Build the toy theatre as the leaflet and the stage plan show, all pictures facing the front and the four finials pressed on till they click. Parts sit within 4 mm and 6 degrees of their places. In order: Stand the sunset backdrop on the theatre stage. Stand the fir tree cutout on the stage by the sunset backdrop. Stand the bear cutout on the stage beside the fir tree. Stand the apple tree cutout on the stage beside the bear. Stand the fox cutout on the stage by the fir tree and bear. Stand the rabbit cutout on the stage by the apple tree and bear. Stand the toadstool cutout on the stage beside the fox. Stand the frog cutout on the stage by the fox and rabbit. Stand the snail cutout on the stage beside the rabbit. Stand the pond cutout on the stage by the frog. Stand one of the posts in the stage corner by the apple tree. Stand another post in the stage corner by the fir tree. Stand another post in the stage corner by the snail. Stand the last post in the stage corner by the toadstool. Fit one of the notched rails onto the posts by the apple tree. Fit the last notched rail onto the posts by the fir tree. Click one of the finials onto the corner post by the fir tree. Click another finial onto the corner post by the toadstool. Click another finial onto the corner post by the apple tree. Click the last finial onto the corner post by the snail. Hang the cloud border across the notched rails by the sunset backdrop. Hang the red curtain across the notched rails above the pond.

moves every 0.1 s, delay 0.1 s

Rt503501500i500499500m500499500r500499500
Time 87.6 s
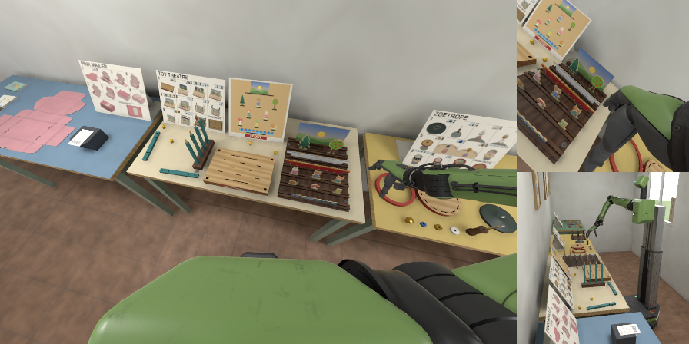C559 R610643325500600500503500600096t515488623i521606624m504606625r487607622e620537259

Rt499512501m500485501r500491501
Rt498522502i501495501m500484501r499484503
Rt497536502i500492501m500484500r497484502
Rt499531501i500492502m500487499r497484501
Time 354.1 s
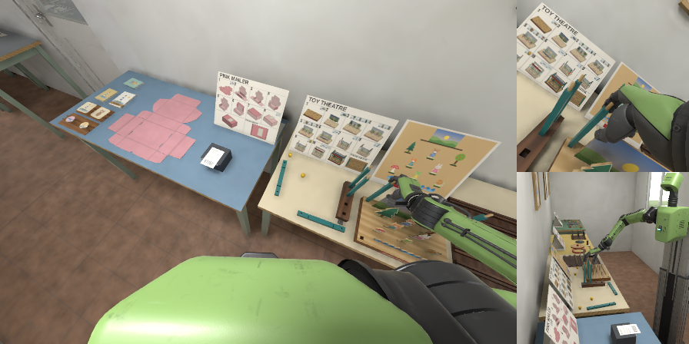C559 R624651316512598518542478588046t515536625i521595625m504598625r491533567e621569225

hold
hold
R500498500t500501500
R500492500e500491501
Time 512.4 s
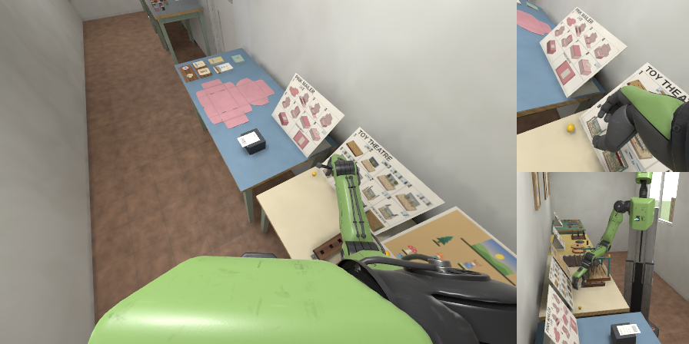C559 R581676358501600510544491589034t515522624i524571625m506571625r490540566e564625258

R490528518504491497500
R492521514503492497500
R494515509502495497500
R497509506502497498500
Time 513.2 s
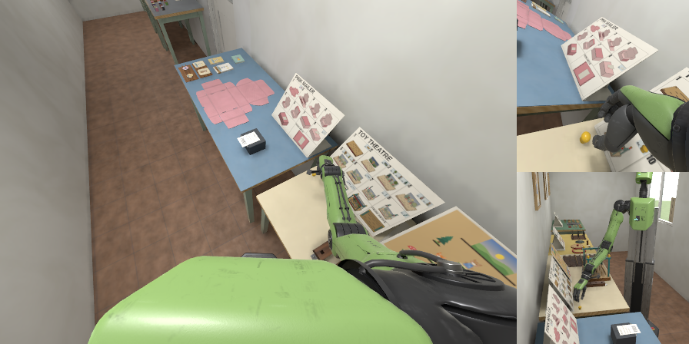C559 R576690368505599516528483595034t515522624i524571625m506571625r490540566e558623269

hold
R500500500
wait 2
R499500501
R498500503500499500500
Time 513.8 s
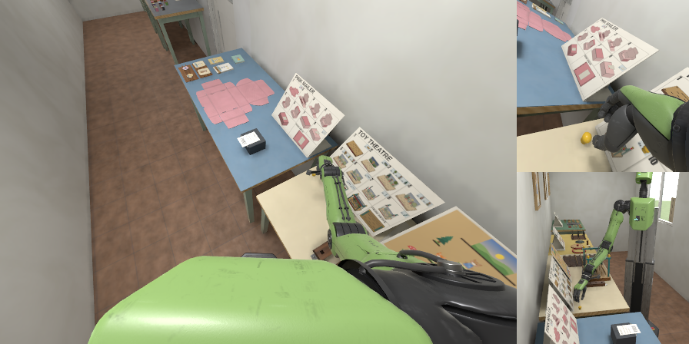C559 R576691368505598517528483595034t515522624i524571625m506571625r490540566e558623269

hold
hold
hold
hold
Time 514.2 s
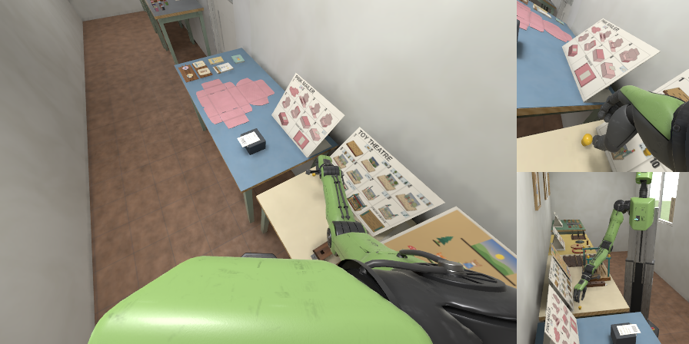C559 R575691369505598517527483595034t515522624i524571625m506571625r490540566e557623270

R500505500e500505500
R500513500e500513500
R500521500e500519501
R500525500e500520502
R500525500e500520502
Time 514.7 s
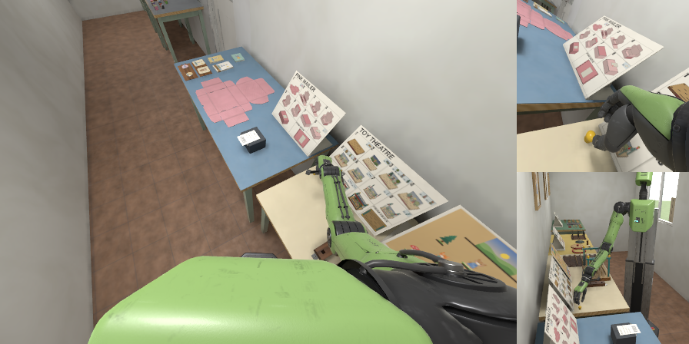C559 R576691369505598517527483595034t515522624i524571625m506571625r490540566e557623270

R500521500e500521500
R500513500e501521497
hold
hold
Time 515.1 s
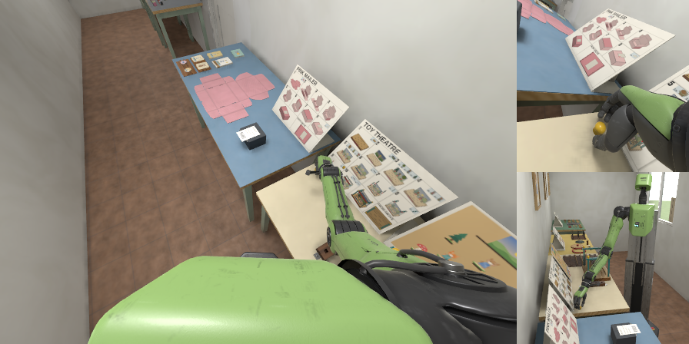C559 R575692369505598517527483595034t515522624i524571625m506571625r490540566e557623270

R500499500500500500500
hold
hold
Rt500504500i500496500m500496500
hold
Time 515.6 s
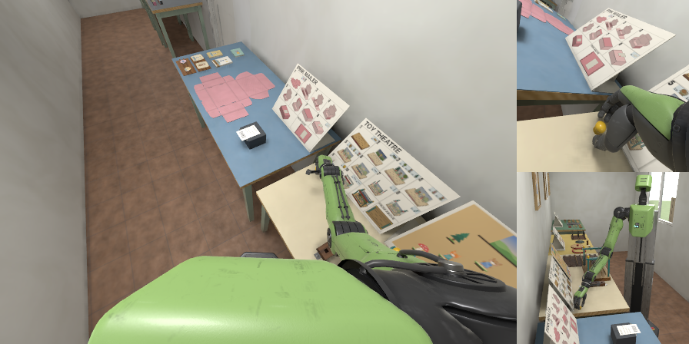C559 R576691369505598517527483595034t515522624i524571625m506571625r490540566e557623270

Rm500496500
Rt500503500i500496500m500496500
Rt500503500m500496500
Ri500496500m500496500
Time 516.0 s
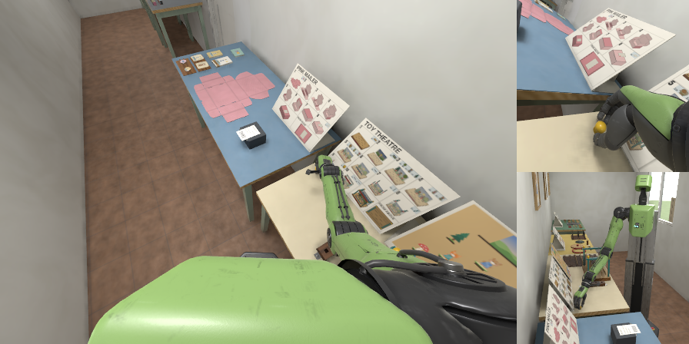C559 R575691369505598517527483595024t515527624i524566625m506566625r490540566e557623270

Rt500503500i500496500m500496500
Rt500503500m500496500
Rt500499500i500496500m500501500
Ri500496500m500501500
Rt501509498i499497499m500496498
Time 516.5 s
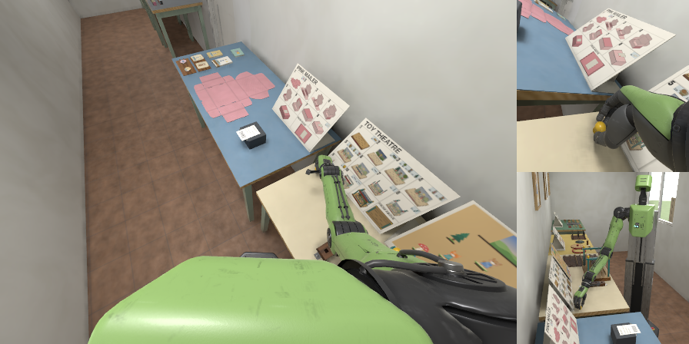C559 R575691369505598517527483595019t515528624i524562625m506562625r490540566e557623270

Rt502519495i499494498m499491497r500500497
Rt501515497i499497499m500493498
R500498500t501516495i499494498m500492497r500500497
R500492500t501517494i498492497m500490496r500500497e500493500
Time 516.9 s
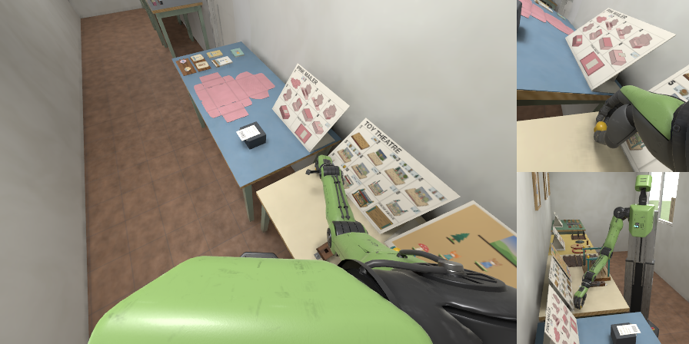C559 R575691369505598517527483595016t515531624i524561625m506562625r490540563e557623270

R500484500e500484500
R500476500r500500497e500478500
R500472500r500501497e501478498
R500474500e501479499
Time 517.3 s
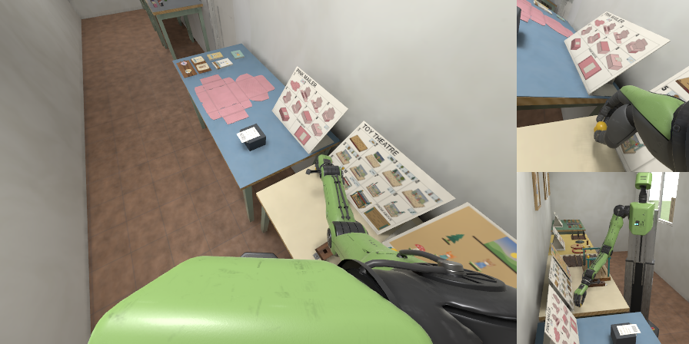C559 R575690369505598517527483595015t515531624i523561625m507562625r490540560e557623269

R500478500e500479500
R500479500r500501498e500479500
R500479500e500479500
R500482500e500478502
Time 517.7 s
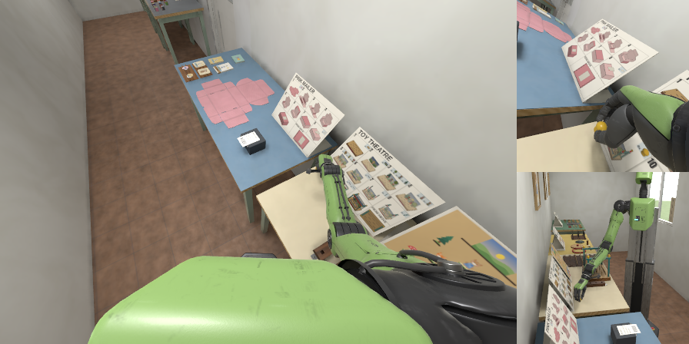C559 R576689369505598517527483595015t515531624i523561625m507562625r490541558e558623269

R500489500i499493498r500501499e499481503
hold
hold
hold
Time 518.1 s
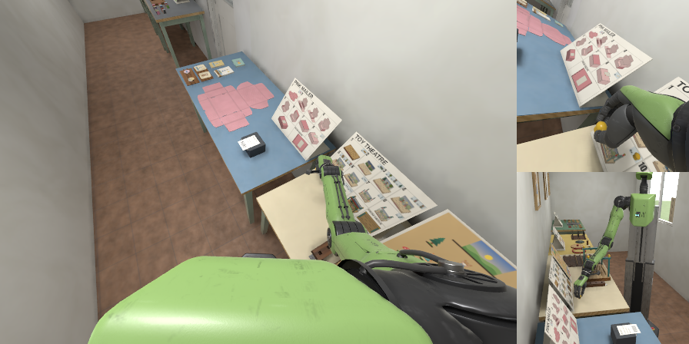C559 R576691369505598517527483595015t515531624i523561625m507562625r490543556e557623270

hold
hold
R506495493499504502500
R513491485498508504500
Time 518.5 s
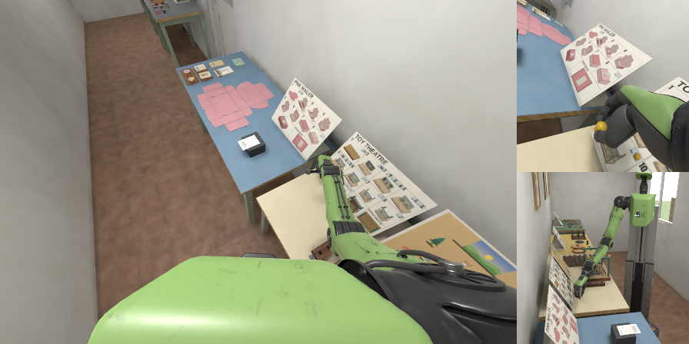C559 R576691369504599517527483595015t515531624i523561625m507562625r490543556e557623270

R521485477497512506500
R524481471497515506500
R526477466497517506500t500518494i499492497m499489495
R525476464497518506500t500521493i499491497m499488495
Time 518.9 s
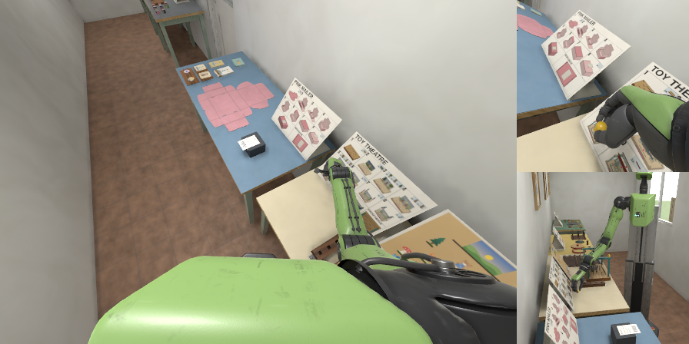C559 R584684358499599513546489588015t515531624i523561625m506562625r490543556e563625261

R524474463497519505500t501523491i498490496m499487494
R523472461497519503500t502525491i498490496m500486494
R522470458497518502500
R521469457497518500500
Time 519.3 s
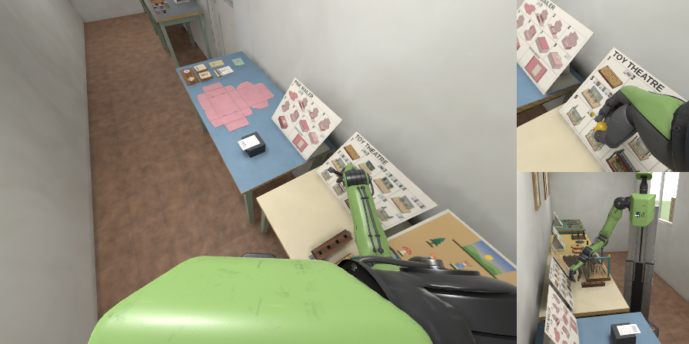C559 R594673342496599510568496573014t515532624i524560624m506562625r490543556e573624247

R519469457498518499500
R517468458498518498500
R515468458498518497500
R513468459498517496500
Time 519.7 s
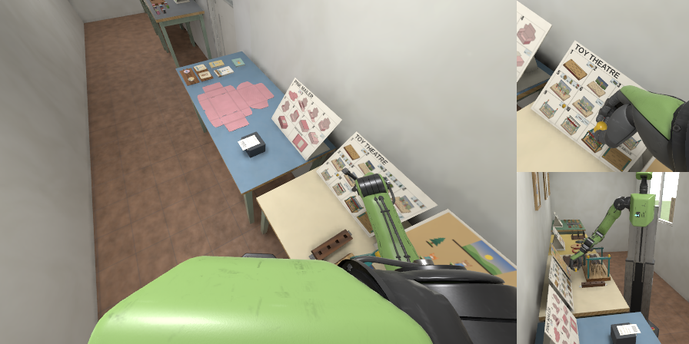C559 R601660325500600508584496554014t515532624i524560624m507562625r490543556e585618235

R511471463498514495500
R509475469499512495500
R506482478499509496500
R504488486499506497500
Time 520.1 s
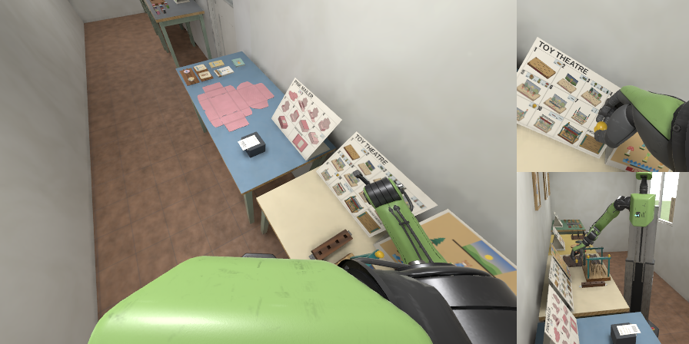C559 R605648310508599507593490536014t515532624i524560624m507562625r490543556e596609227

R503493492499503498500
R501496495500502499500t501517494i499494498m499489495
R500498497t501516494i499495498r500501500
R500499498
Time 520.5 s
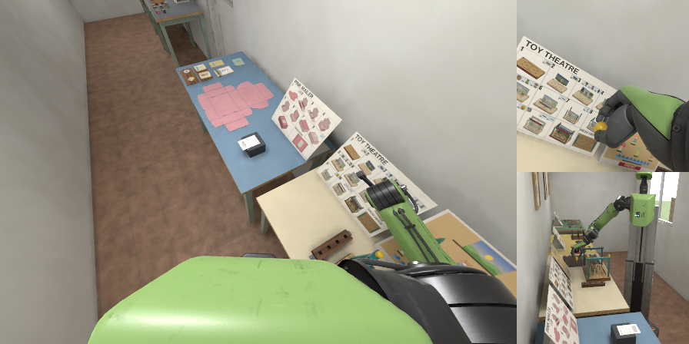C559 R606646307510599506594489532015t515532624i524560624m507562625r490543556e599606225

R501499499
R500499499499500500500
R500500500
R500500500500500500500
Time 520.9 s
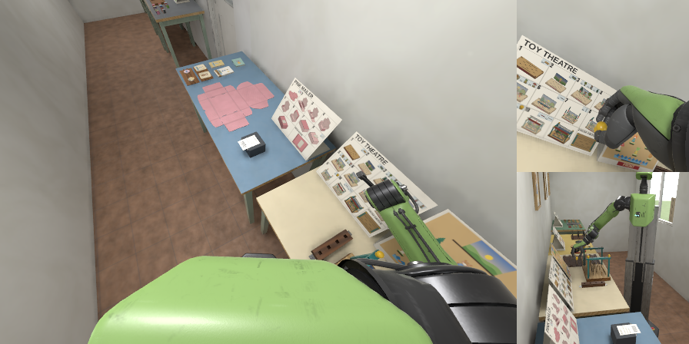C559 R606645306511599505594488532015t515531624i524560624m507562625r490544556e599606225

hold
hold
B500500499
B500500490
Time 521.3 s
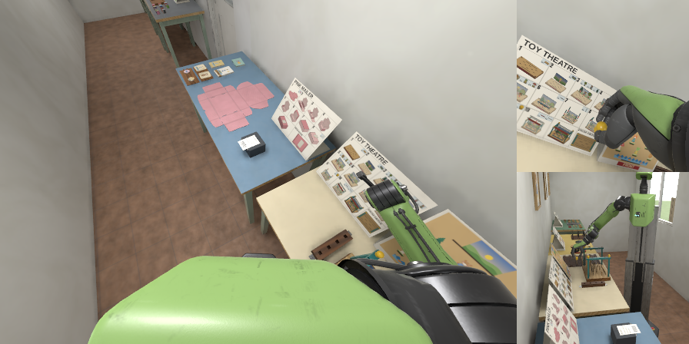C559 R606645306511599505594488532015t515531624i524560624m507562625r490544556e599606225

B500500473
B500500459
B500500459
B500500472
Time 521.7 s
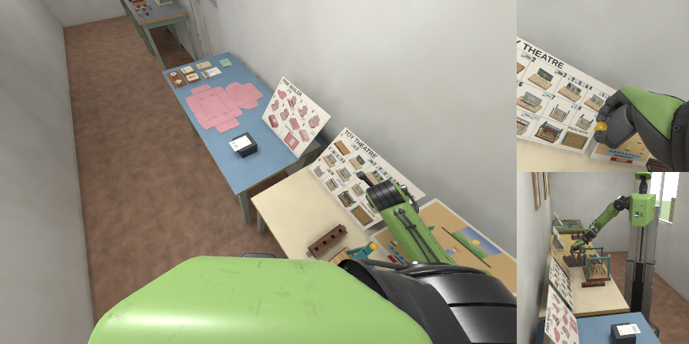C559 R607645306511599505594488532015t515531624i524560624m507562625r490544556e600606226

B498500489
B493500499
B485500502
B476500501
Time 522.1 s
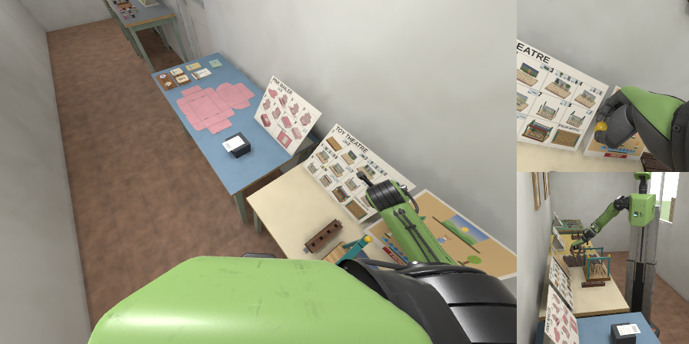C559 R606645306511599505594488532015t515531624i524560624m507562625r490544556e600606224

B467500500
B458500500
B451500500
B445500500
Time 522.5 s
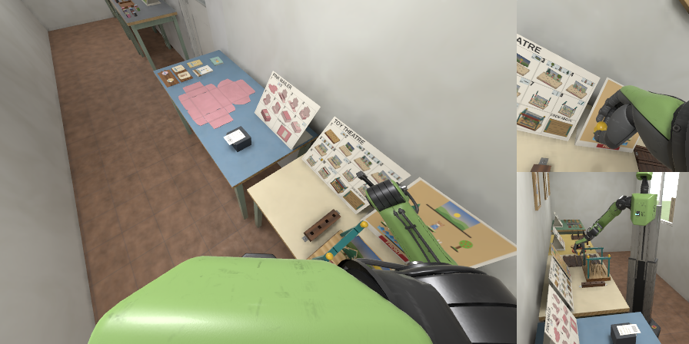C559 R606645306511599505594488532015t515531624i524560624m507562625r490544556e599606227

B439500500
B434500500
B430500500
B428500500
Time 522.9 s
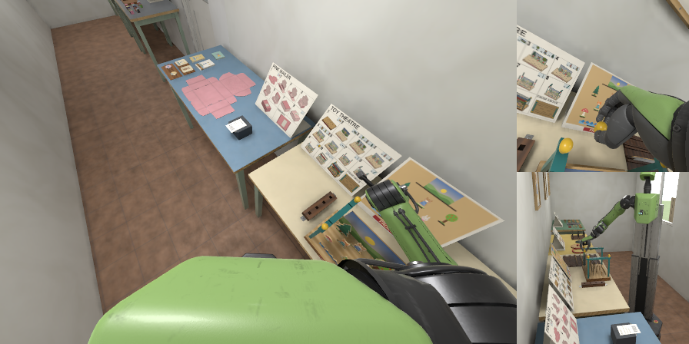C559 R606645306511599505594488532015t515531624i524560624m507562625r490544556e600606228

B426500500
B426500500
B427500500
B429500500
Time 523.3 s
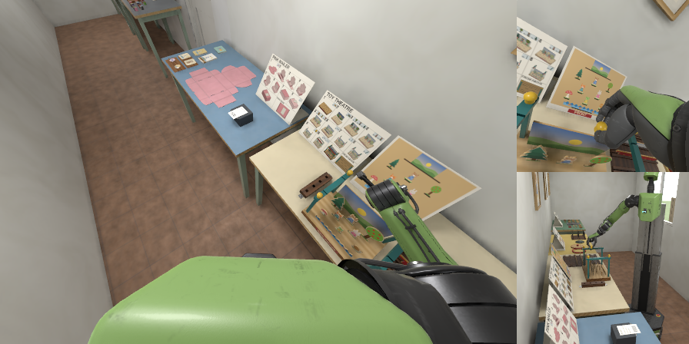C559 R606645306511599505594488532015t515531624i524560624m507562625r490544556e600606229

B432500500
B435500500
B440500500
B446500500
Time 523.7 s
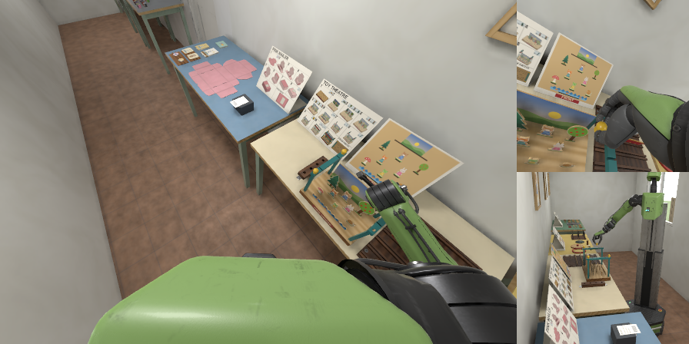C559 R606645306511599505594488532015t515531624i524560624m507562625r490544556e600606228

B454500500
B461500500
Ri499495499m499488494 B469500501
B478500501
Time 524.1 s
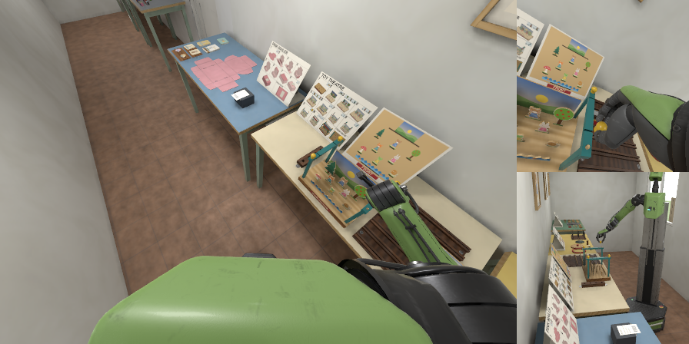C559 R606645306511599506594488532015t515531624i524560624m506562625r490544556e600606227

B487500500
B495500501
B500500508
B501500515
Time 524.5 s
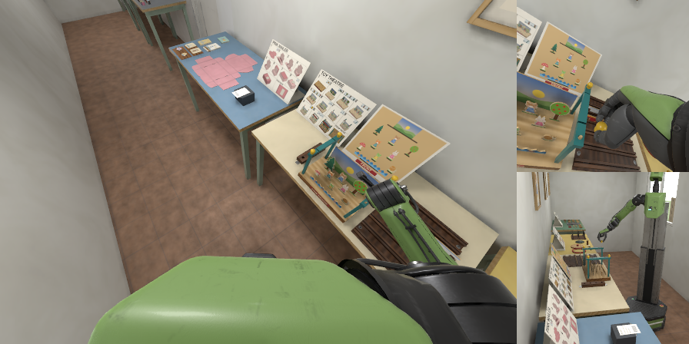C559 R606645306511599506594488532015t515531624i524560625m506562624r490544556e600606225

B500500515
hold
hold
hold
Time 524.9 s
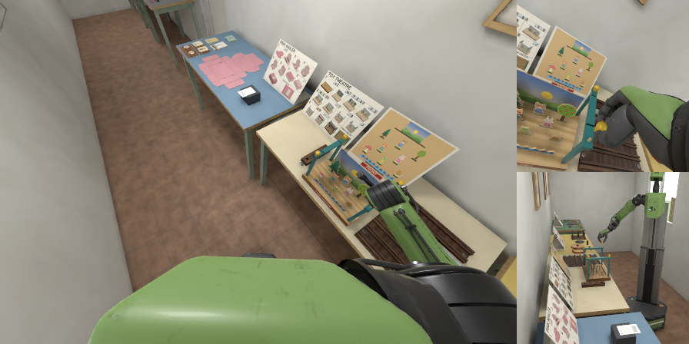C559 R607645306511599505594488532015t515531624i524560625m506562624r490544556e600606224

hold
hold
hold
hold
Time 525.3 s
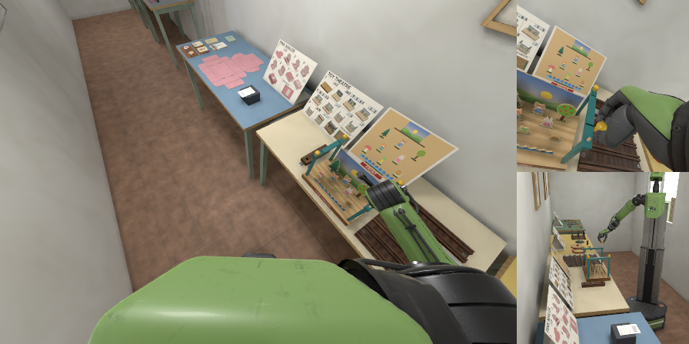C559 R606645306511599505594488532015t515531624i524560625m506562624r490544556e599606224

hold
R499499499
R498499500
R498499500
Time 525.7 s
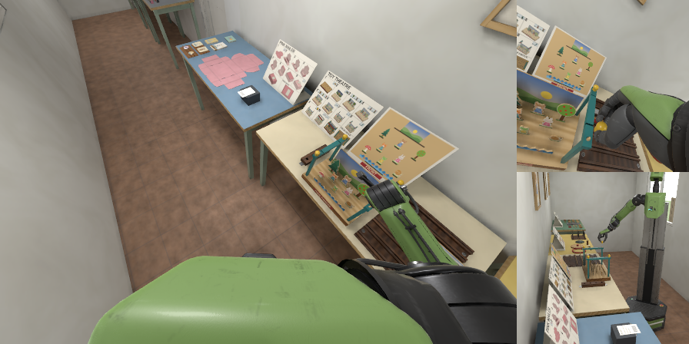C559 R606645306511599505594488532015t515531624i524560625m506562624r490544556e599606225

hold
R499499500
Rt499517495m500489495
hold
hold
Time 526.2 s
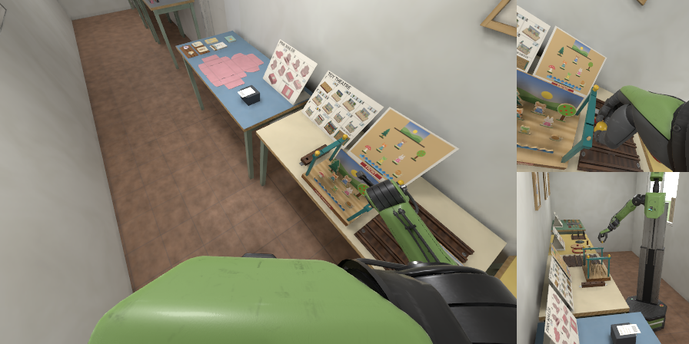C559 R606645306510599505594488532015t515531624i524560625m506562624r490544556e599606225

R500502500
R500508500e500509500
R500516499e500517500
R499520500e500522500
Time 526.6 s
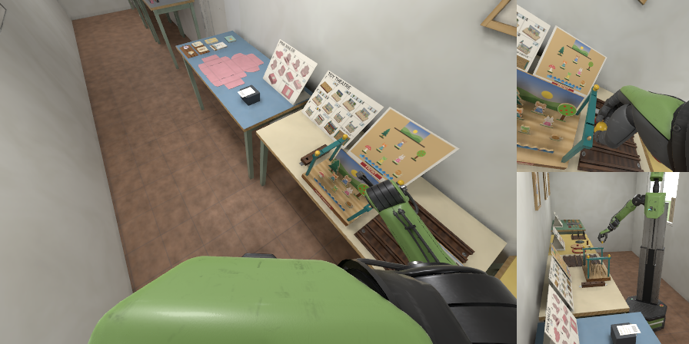C559 R606645306510599505594488532015t515531624i524559625m506562624r490544556e599606225

R499517500e500518500
R499510500e500511500
R500503500
hold
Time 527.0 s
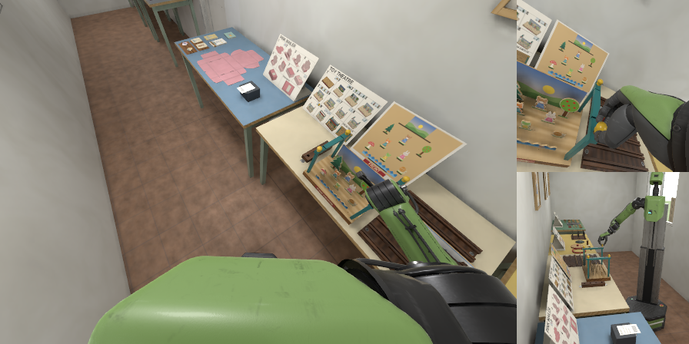C559 R606645306510599505594488532015t515531624i524559625m506562624r490544556e599606225

R500500500
hold
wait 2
R501500501
hold
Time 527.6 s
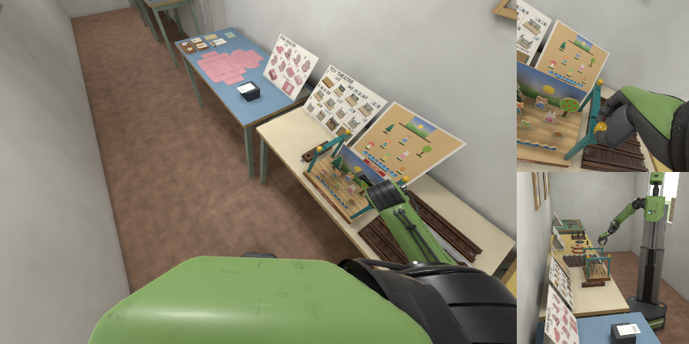C559 R606645306511599505594488532015t515531624i524559625m506562624r490544556e599606225

Rt501517494
hold
hold
hold
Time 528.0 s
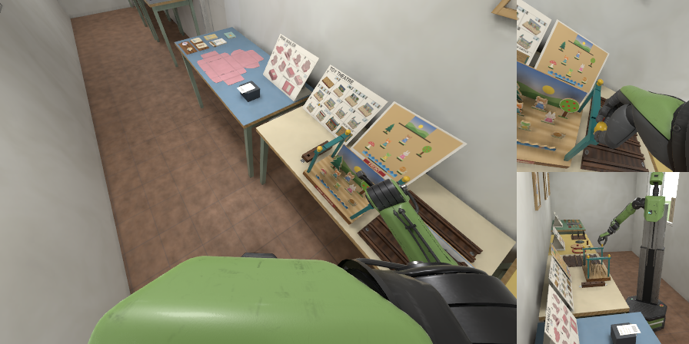C559 R606645306511599505594488532015t515531624i524559625m506562624r490544556e599606225

R500501500
R500502500
R500503500
R499503500e500505500
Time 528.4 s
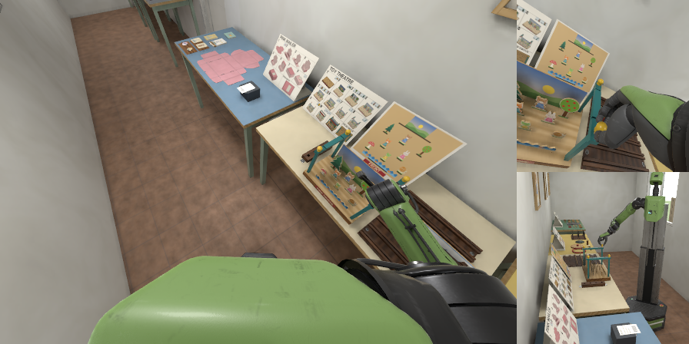C559 R606645306510599505594488532015t515531624i524559625m506562624r490544556e599606225

R499504500e500506501
R500504500e500506501
R500504500e500504500
R500504500e500504500
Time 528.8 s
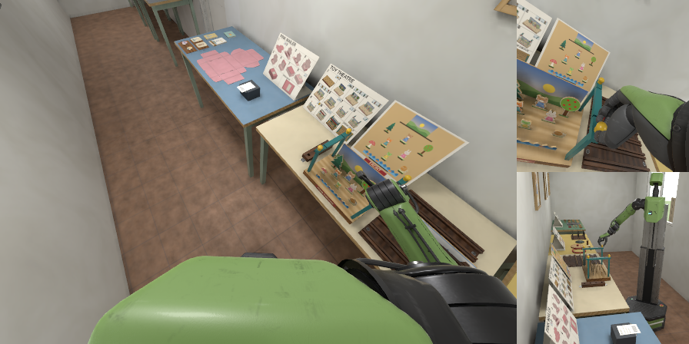C559 R606645306511599505594488532015t515531624i524559625m506562624r490544556e599606225

R500504500e500504500
R500503500e500503500
Rt501519494i498494498m499488495
R500502500t502522492i498492497m499486494
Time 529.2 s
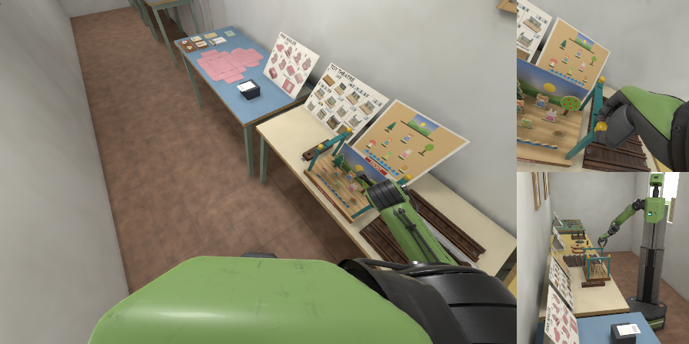C559 R606645306511599506594488532015t515531624i524560625m506562625r490544556e600606225

Rt502525491i498491497m499485493
hold
hold
R500500500t502524491
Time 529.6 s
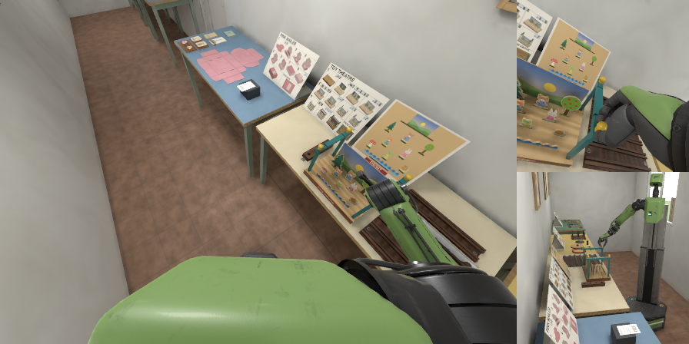C559 R606645306510599506594488532014t515532624i524560625m505562625r490544556e599606225

hold
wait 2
R500500500
hold
hold
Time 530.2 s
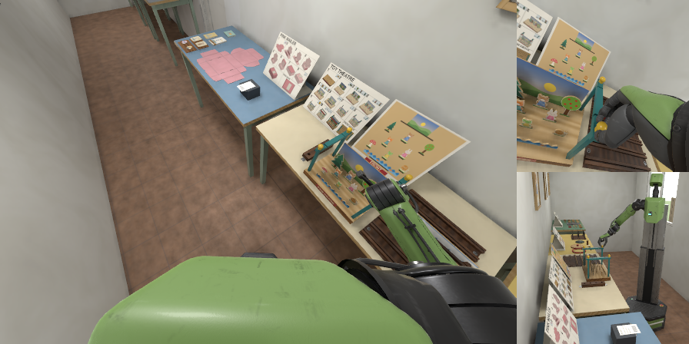C559 R606644306510599505594488532014t515532624i524560625m505562625r490544556e599606225

hold
Rt501518494i499493498m500488495
Rt500506498i499498499m500496498
Rt500499500i500501500m500501500
Rt500498500i500502500m500502500
Rt500497500i500503500m500503500
Rt500496500i500504500m500504500
Rt500494500i500508500m500506500r500498504
Rt500496500i500506500m501504500r500497506
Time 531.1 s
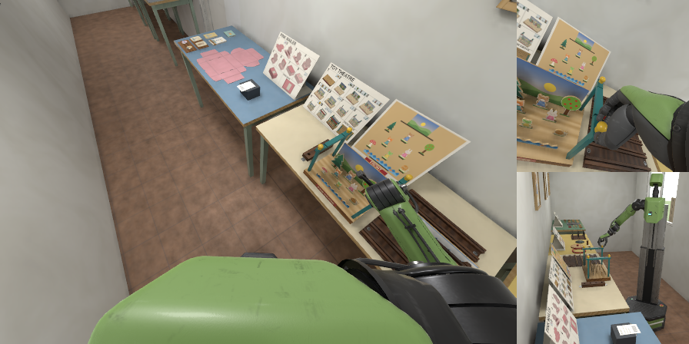C559 R606645306510599505594488532022t515528624i524563625m505566625r490544556e599606225

Rr500497507
Rr500499505
Rr500500504
hold
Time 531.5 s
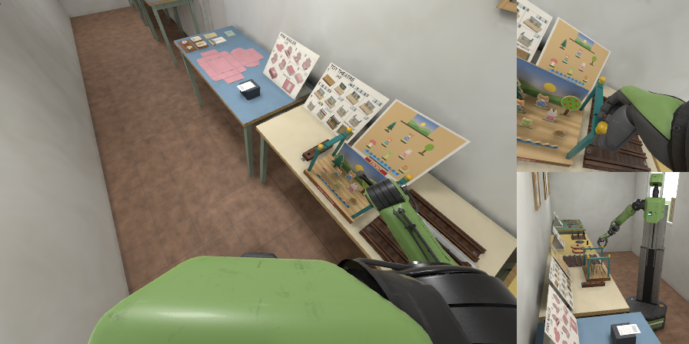C559 R606645306510599505594488532030t515524624i524569625m506570625r490540563e599606225

Rt500500501r500500502
hold
Ri500501500
hold
R499495500e500495500
R499487500e500487500
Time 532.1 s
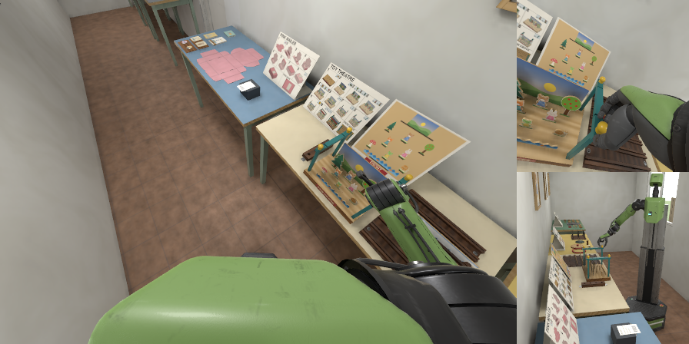C559 R606645306510599505594488532031t514524625i524570625m506570625r490540566e599606225

R500481500e500481500
R500482500e500481500
R500488500e500487500
hold
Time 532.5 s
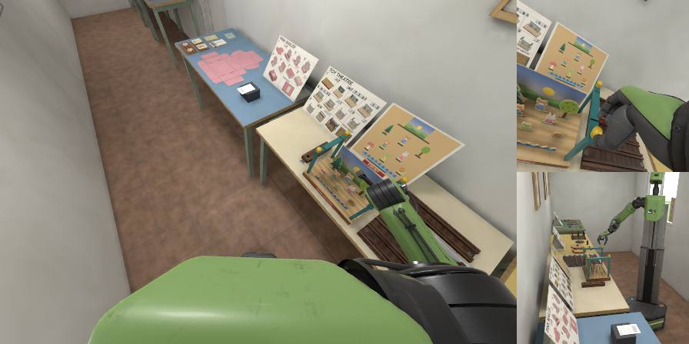C559 R606644306511599505594488532031t514524625i524570625m506570625r490540566e599606225

hold
hold
hold
Rt501509500i497508501m498504501r500495499
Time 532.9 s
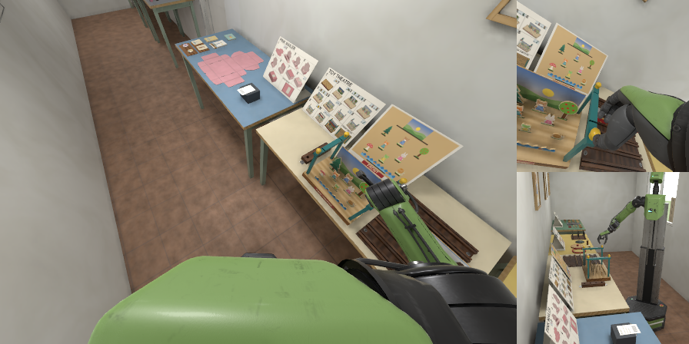C559 R606644306510599505594488532031t514524625i524570625m506570625r490540566e599606225

Rt500514499
Rt500514499i498506500
Rt501512499r501497501
R500500500
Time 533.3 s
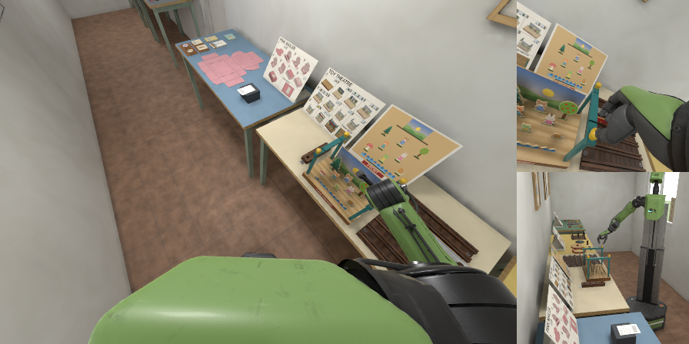C559 R606644306510599505594488532023t515537624i521577626m504573626r490536565e599606225

Rt501505499r501498502
hold
hold
hold
R512501505501498497500
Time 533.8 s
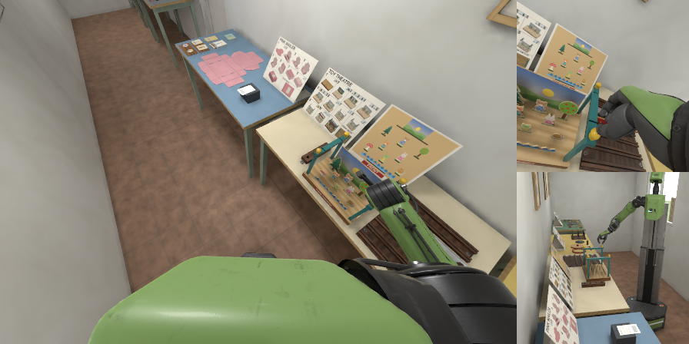C559 R606644306510599505594488532017t516544623i521578625m504573626r491533567e599606225

R525503509501495495500
R538511509500493493500
R546519507498492493500
R550524502498492494500
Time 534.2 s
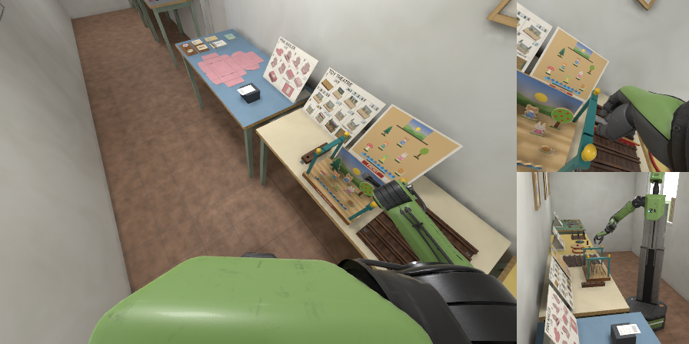C559 R618647309517598506590482539017t516544623i521578625m504573626r491533567e603601225

R549525498498492495500
R548523495499492496500
R547521494499492497500
R547519493500492497500
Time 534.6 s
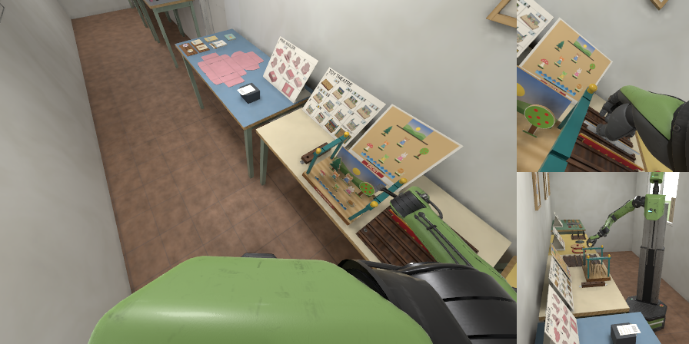C559 R638658309523597506584477549017t516544623i521578625m504573626r491533567e608595223

R545517492500492498500
R544514490501493498500
R542512488501493499500
R541509487501493499500
